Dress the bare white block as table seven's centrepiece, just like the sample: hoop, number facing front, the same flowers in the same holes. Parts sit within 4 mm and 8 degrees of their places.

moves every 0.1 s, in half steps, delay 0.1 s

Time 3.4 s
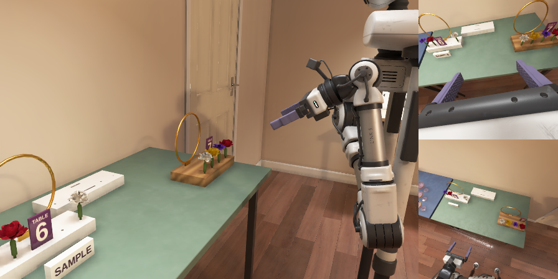C515 R545549474425555536539493592110e602605435

hold
B500502500
B501506500
B502511500
B503516500
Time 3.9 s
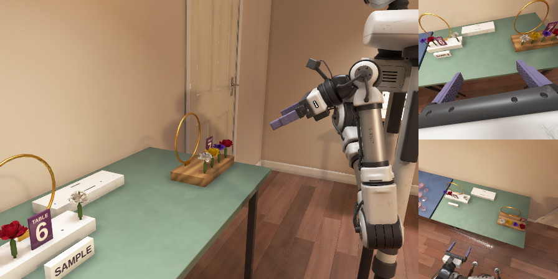C515 R544549472425555536539493592110e601605434

B503522500
B504527500
B505531500
B506534500
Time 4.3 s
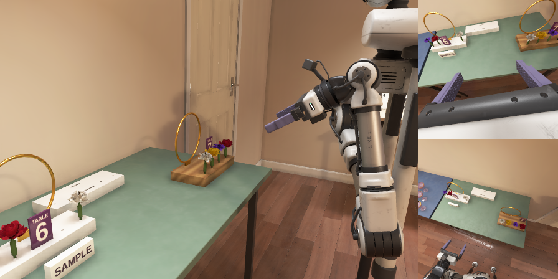C515 R539549463425555536539493592110e597605426

B506537500
B506539500
B506541500
B507542500
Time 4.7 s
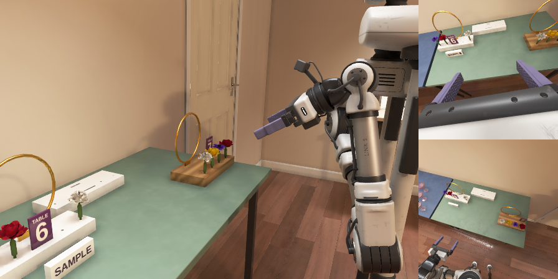C515 R530549449425555536539493592110e589605412

B507542501
B506541501
B506539500
B506537500
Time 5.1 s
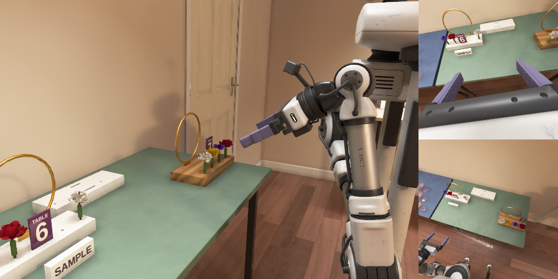C515 R521549432425555536539493592110e580605396

B506534500
B505531500
B504527500
B503522500
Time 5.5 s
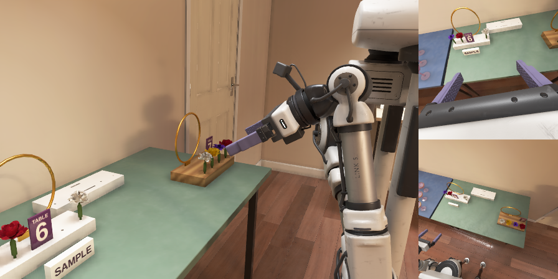C515 R514549419425555536539493592110e572605383

B503517500
B502511500
B501506500
hold
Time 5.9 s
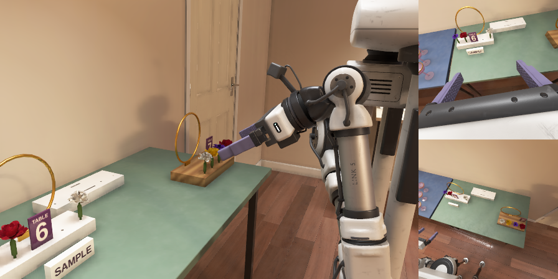C515 R510549414425555536539493592110e568605376

hold
hold
hold
hold
R494494507498502501460e501488493
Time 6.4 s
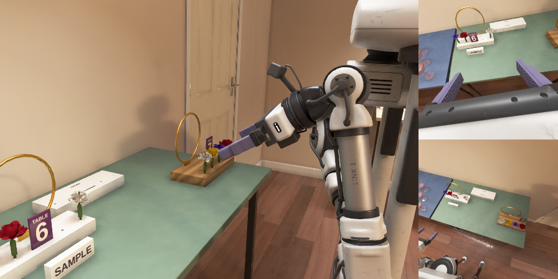C515 R511549414425555536539493592110e568605375

R486486519494504502460e501472482
R474474535488508503460e503446466
R461464552483512505500e498418455
R455458567482514508460e472404460
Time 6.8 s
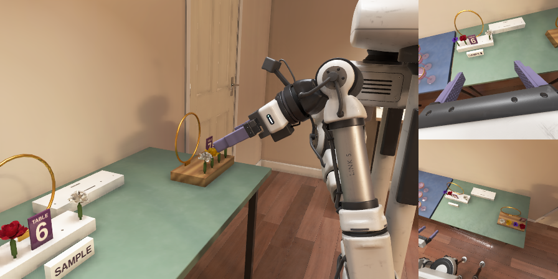C515 R507546418426556536542498591095e568598371

R452458581480516509460
R454464591478516509470
R460472595477516508500
R466478599477518508500
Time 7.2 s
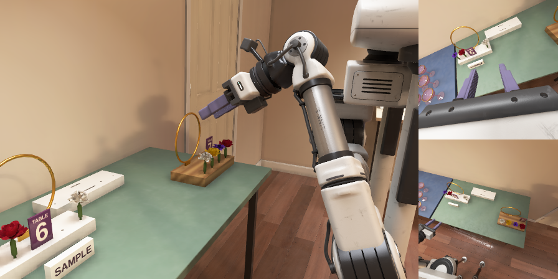C515 R497537434427558535552514584037e557577364

R471484604480518509500
R476492606480518509500
R482500606477518508500
R489506607479518507500
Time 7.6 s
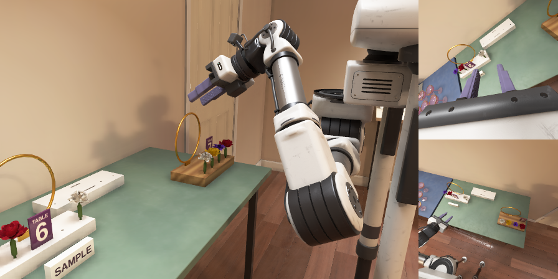C515 R490534457428560535561531573036e538555367

R494512607479518507500
R498518607480518509500
R500520607480518509500
R502522606479520507500
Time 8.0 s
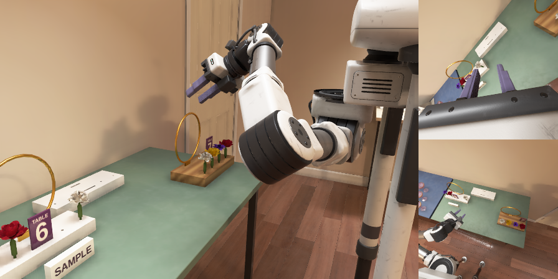C515 R488536480429562534567545558036e521536378

R504524605479520507500e425450600
R505526607479518507500e428454607
R505526607479518507500e444450607
R506526604479520507500e446470612
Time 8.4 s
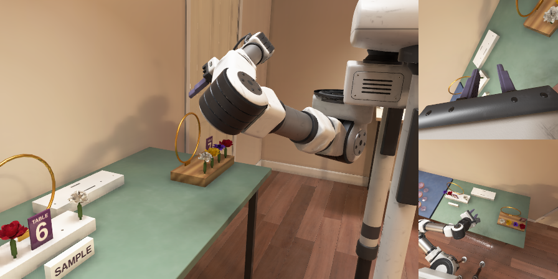C515 R488542503431564533572557540036e506523399

R506526604479520507500e445492620
R502526606479520507500e455494619
R502524606481520506500e467496616
R504522605481520506500e475502615
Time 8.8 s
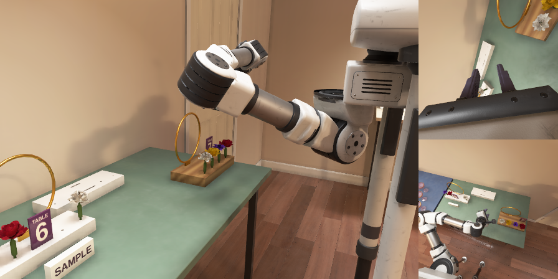C515 R489547526432566532573565520036e496518425

R502524606479520507500e476520617
R502526606479520507500e485520613
R502526606481520506500e498510607
R502524606481520506500
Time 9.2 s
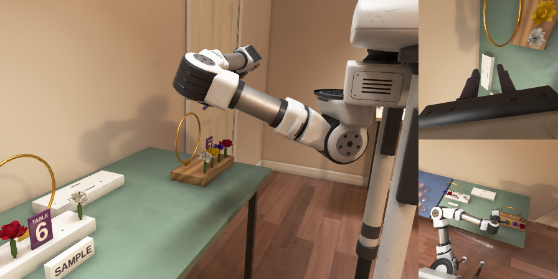C515 R489552550434568531571570498036e491520450

R504524605481520506500
R502522597483518505500
R502518582485516504500
R501514558488512503500
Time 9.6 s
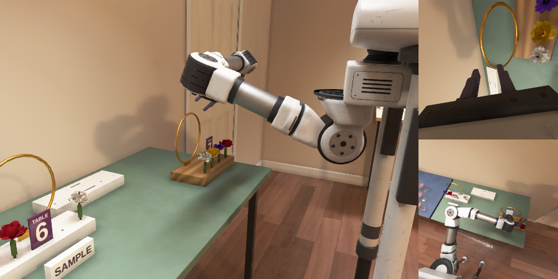C515 R489557572435570530567571478036e494520471

R501508537494508502500
R500504515498504501500
hold
hold
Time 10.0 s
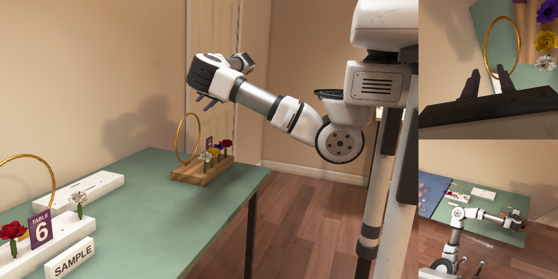C515 R490559581436571530564571470036e496521480

R492504501
R484510503
R471518504501500497500
R463526505501498497494
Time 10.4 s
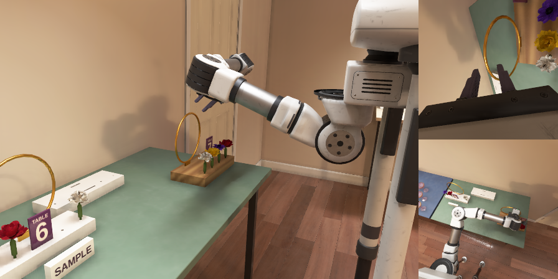C515 R488560581436571530564571470036e496521479

R463530509
R468530512
R471530513500500500504
R473530514
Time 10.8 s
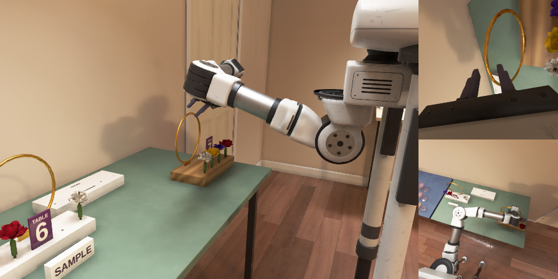C515 R480566583437571529565570471030e494525479

R481524511
R487516506
R493506503
hold
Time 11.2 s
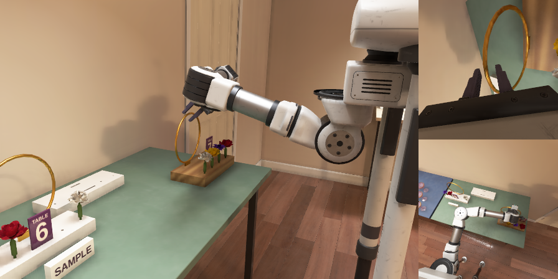C515 R475572585437571529565570471030e494529480

hold
R500500500500500500470
hold
hold
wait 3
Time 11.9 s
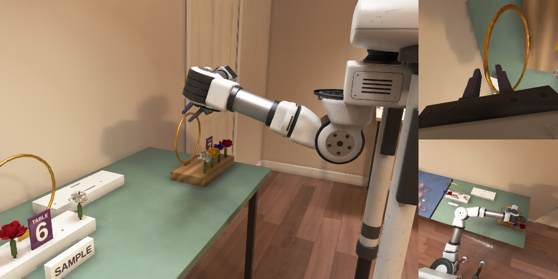C515 R475572585437571530565570471021e494529480

hold
hold
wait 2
R500488500
R500472500
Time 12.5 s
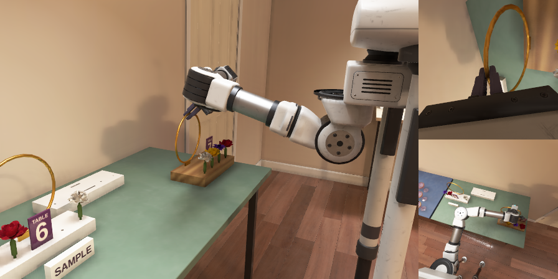C515 R475572585437571530565570471008e494528480

R499454498
R493440494
R471432484
R448432470
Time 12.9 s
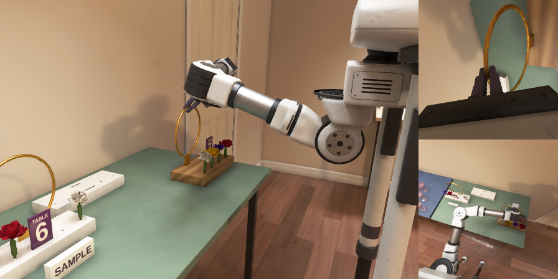C515 R475563585437572530565570471008e495525480

R427442457
R415456449
R409468445500500500500e485504445
R406478444
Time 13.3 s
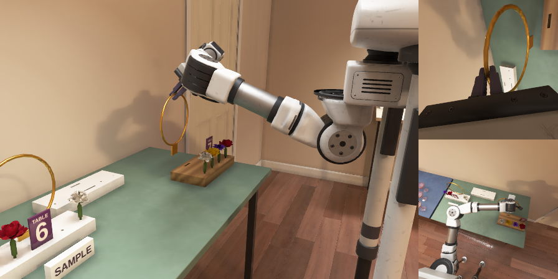C515 R460550576437572530565570471008e493520470

R406488443
R406494443
R406496443499500498500
R404496443
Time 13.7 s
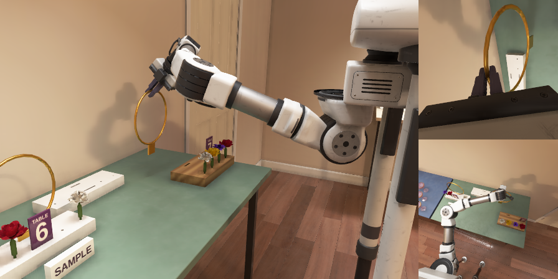C515 R440547564437572530566570470008e491523459

R404494443
R406494443
R406494443498500501500
R406496443
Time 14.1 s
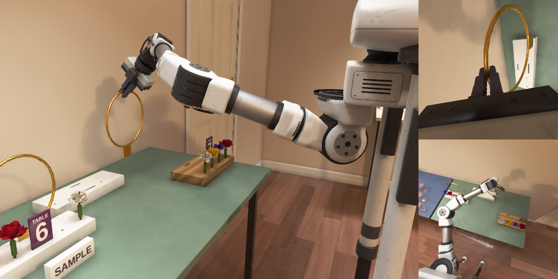C515 R419546551438573530566569470008e489526453

R406504443
R406512443500500500500
R409524445
R415534449
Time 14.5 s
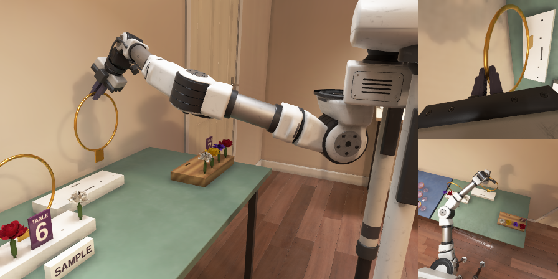C515 R398547538438573529566568469008e488529453

R429548456
R447556468500500500500
R470548485
R489534494
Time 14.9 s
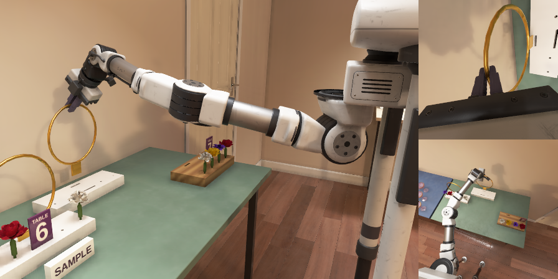C515 R382557528439573530566568469008e487536457

R499514498
R502504499
hold
hold
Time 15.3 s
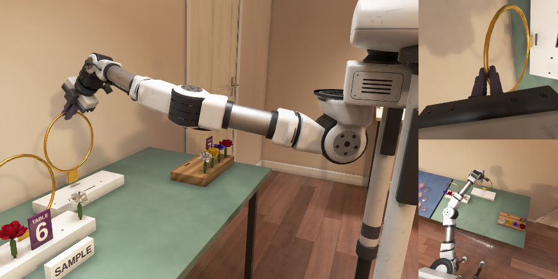C515 R381562527439573529566568469008e486538456

hold
R504504498
R505508496499500498500
R504510494
R505508496501500497500
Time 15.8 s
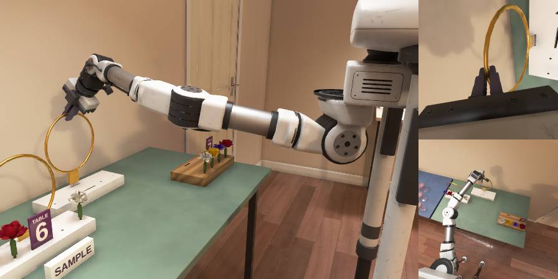C515 R381563527439574529567568469008e486538455

R503506497
hold
hold
hold
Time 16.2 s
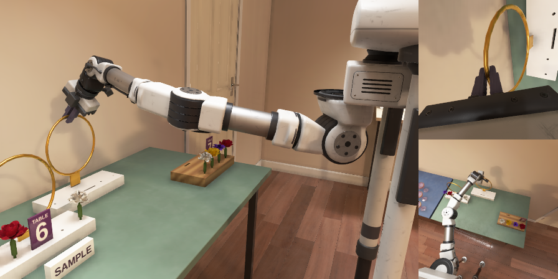C515 R382564527440574530568567469008e486539454

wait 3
R498500501
R498502501
R500504500
hold
R500502500
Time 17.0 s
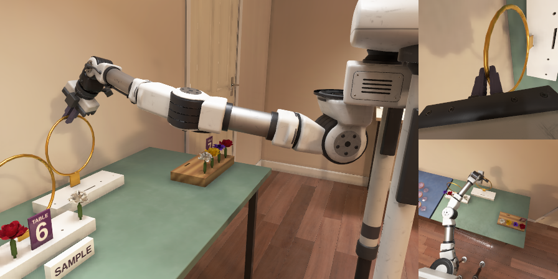C515 R382565527440574530568567469008e486539454

R500506500
R500508500
R500508500
R498508501
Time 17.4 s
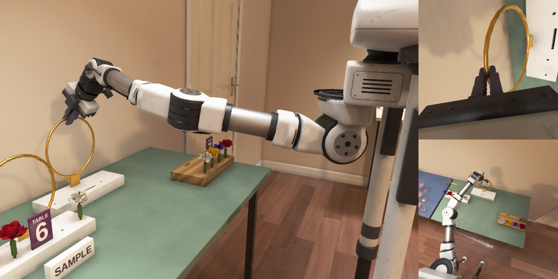C515 R381566527440574530568567469008e486540454

R498510501500498500500
R498512501
R498512501
R496510502
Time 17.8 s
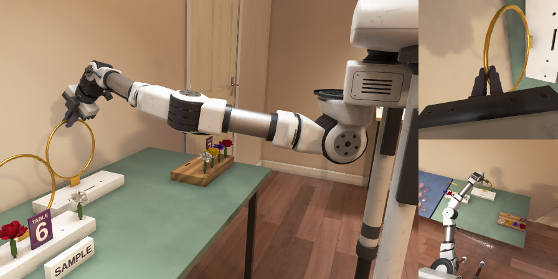C515 R381568527440574529568567470008e486541454

R496510502498500501500
R499510503
R500510500
R500508500
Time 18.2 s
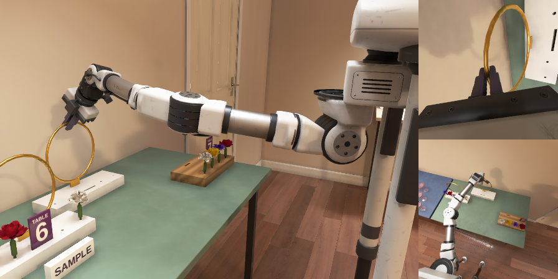C515 R381571527440575528568566469008e486542455

R500506500
R500504500
R500502500
hold
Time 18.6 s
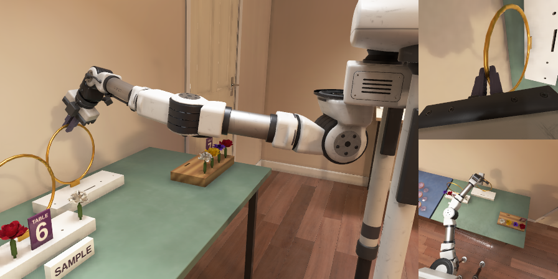C515 R381572527440574528568567469008e485542455

hold
R498502501500500500524
hold
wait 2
R500500500
